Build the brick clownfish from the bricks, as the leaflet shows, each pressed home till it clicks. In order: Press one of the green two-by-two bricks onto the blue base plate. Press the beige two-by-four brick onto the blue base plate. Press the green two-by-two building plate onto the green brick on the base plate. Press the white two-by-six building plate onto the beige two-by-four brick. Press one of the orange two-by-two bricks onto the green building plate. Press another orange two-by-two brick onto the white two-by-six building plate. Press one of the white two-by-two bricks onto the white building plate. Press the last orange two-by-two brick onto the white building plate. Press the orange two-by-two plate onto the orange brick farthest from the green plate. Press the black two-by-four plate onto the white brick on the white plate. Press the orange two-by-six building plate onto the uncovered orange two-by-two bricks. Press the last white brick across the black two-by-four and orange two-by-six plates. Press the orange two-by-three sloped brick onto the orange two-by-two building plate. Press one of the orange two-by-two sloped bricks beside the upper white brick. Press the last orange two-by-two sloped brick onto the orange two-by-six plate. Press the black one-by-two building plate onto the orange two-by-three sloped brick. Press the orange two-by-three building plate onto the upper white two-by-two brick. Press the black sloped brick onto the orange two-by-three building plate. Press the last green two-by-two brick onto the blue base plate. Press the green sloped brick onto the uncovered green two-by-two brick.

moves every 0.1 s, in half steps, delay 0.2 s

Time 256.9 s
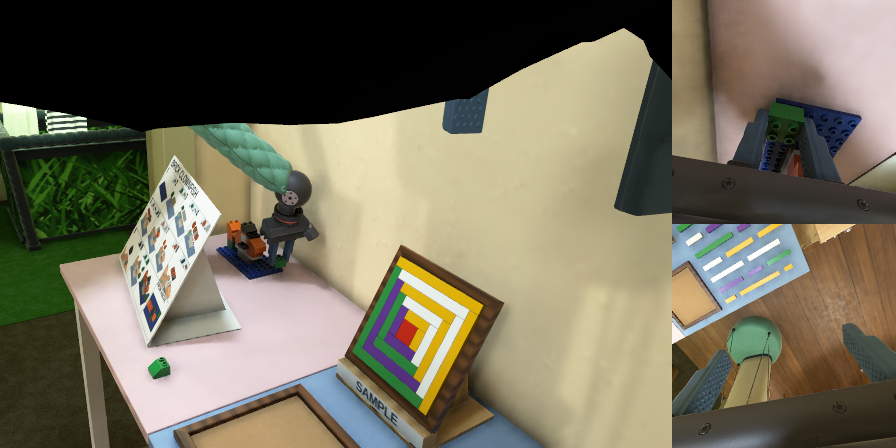C522 R528516313499600500536500407110e478512209 L476660577486597521419501442030e387528548

L488500504
L488502504
L493502501
L496504500
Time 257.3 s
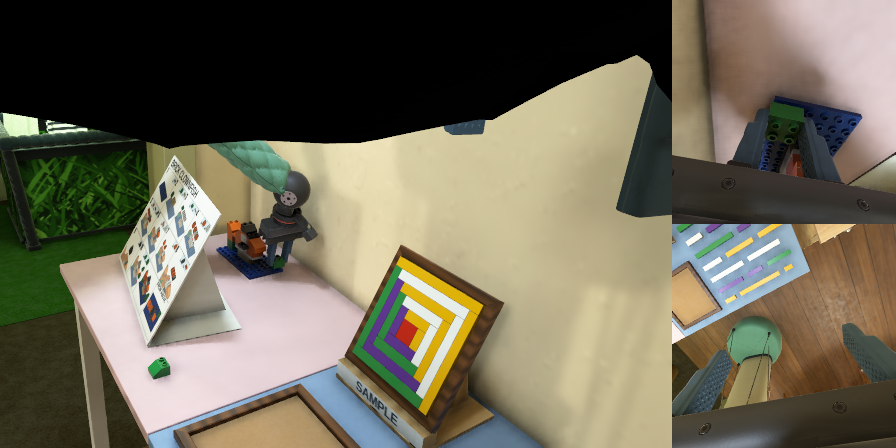C522 R529516313499600500536500407110e478513209 L475661578486597521419501442030e386528548

L496504499
L496504499
hold
hold
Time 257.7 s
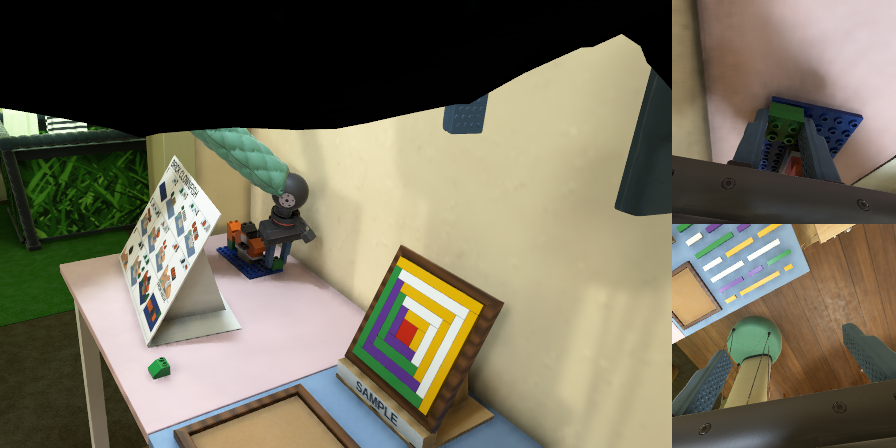C522 R529516313499600500536500407110e478513209 L475662578486597521419501442030e386529548

L498500499
L498504499
L498508499
L498512499
L498516499
L498516499
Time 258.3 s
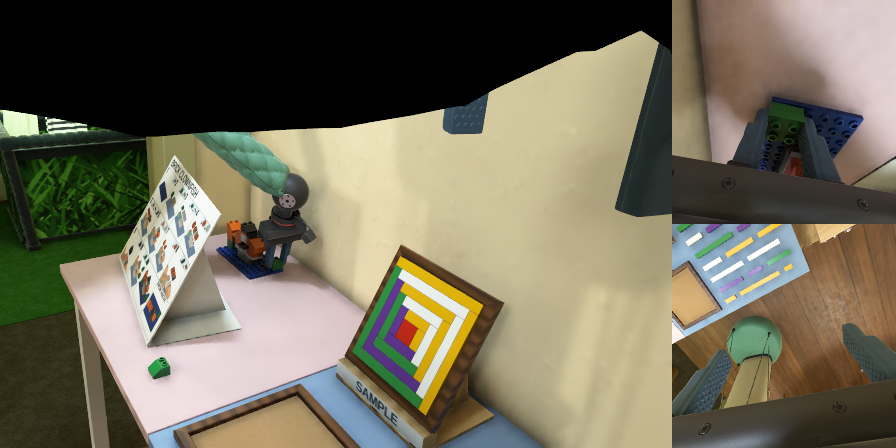C522 R528516312499600500536500407110e478513209 L475662578485597521419501442030e386529548

hold
hold
L496508499
L496502499
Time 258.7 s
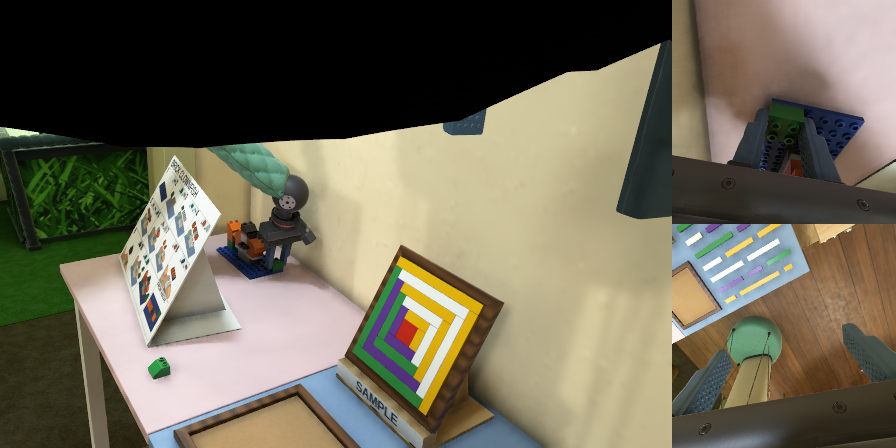C522 R528516312499600500536500407110e478513209 L475663578486597522419501442030e387530547

hold
hold
hold
hold
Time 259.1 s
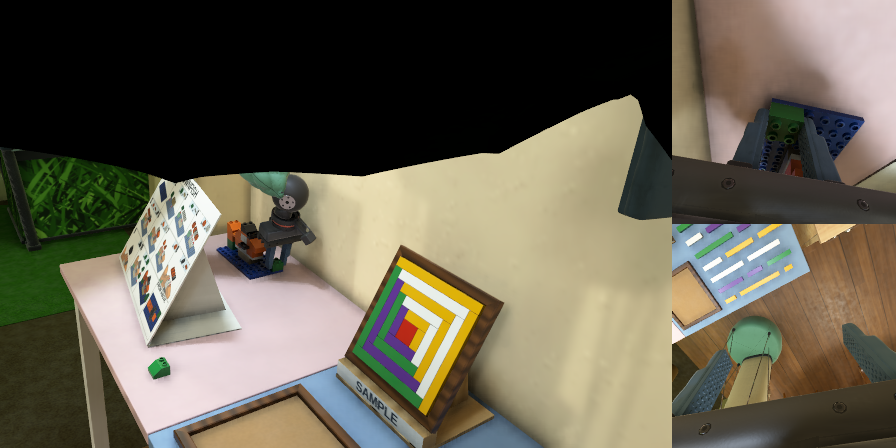C522 R529516313499600500536500407110e478513209 L475663578486597522419501442030e386530548

L498496499500500500500
hold
hold
hold
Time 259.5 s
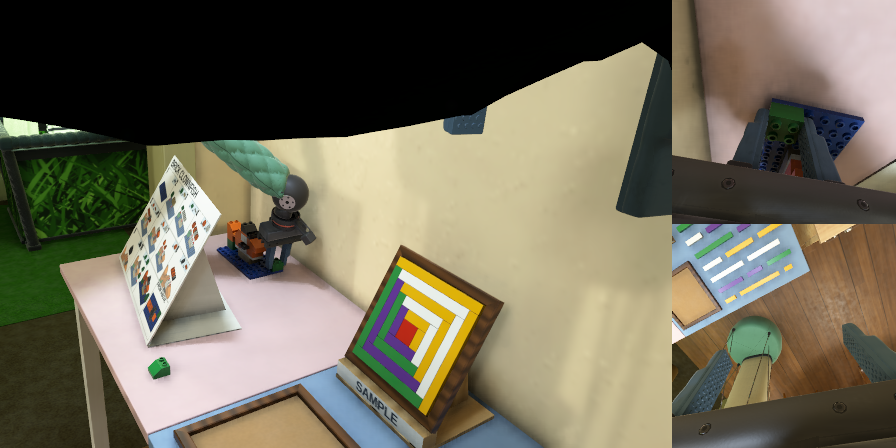C522 R529516312499600500536500407110e478513209 L475663578486597522419501442030e386530548

L496496499500500500514
hold
hold
hold
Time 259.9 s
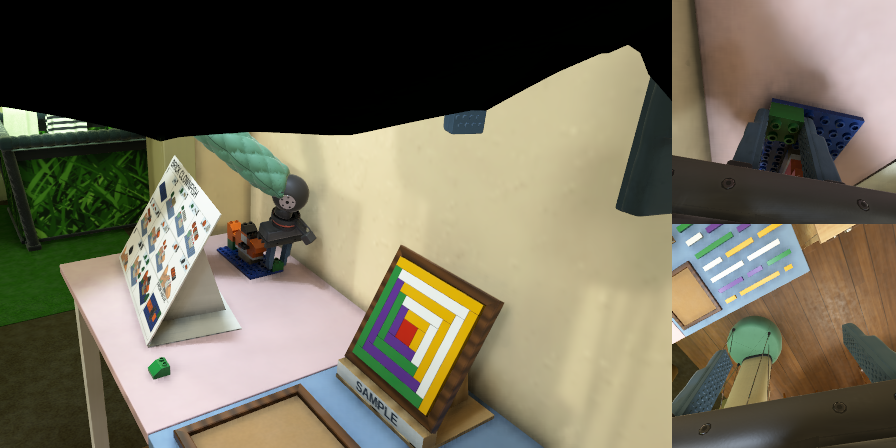C522 R529516313499600500536500407110e478512209 L475663578486597521419501442030e386529548

hold
L498488499
L496476499498500499503
L499468482499498497500
L501470460499492497500
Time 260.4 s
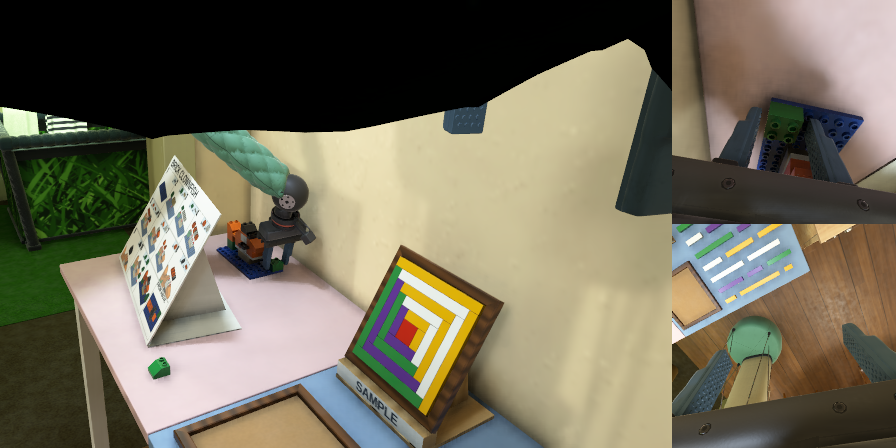C522 R529516313499600500536500407110e478513209 L475662578485597521419501441044e386529548

L503476428500484500500
L505480403500474500500e522496494
L506486388501470498500e527498491
L506486384503466499500e528502490
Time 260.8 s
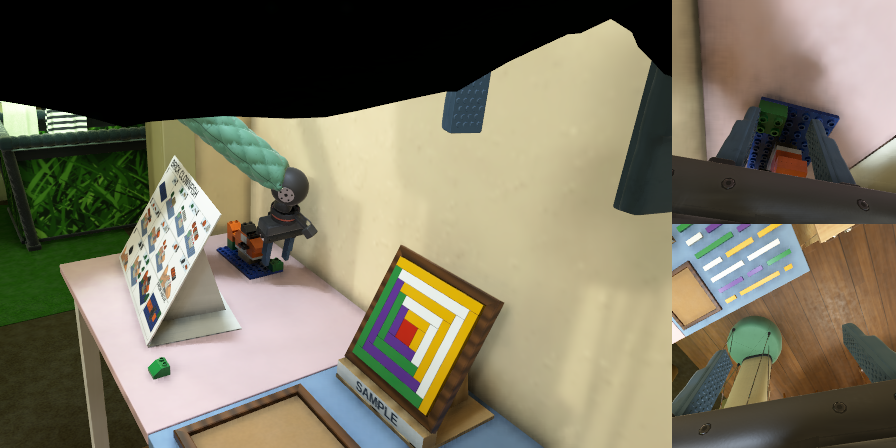C522 R528516313499600500536500407110e478512209 L475657570485597520422501437047e383526549

L500484382504464500500e530508489
L499482383504462500500e533506487
L499480383503462499500
L504478383503462499500
